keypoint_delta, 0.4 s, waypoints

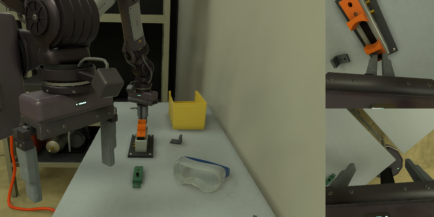R -120 206 347, 0 100 0, -62 0 -78, 110. L -71 372 1030, 0 100 -1, -86 0 52, 9. Base. Camera 460, 1 30 95, 100 -2 0

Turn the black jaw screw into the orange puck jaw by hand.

R500500500500500500500500500 L500500500495500504507500497 B500500500
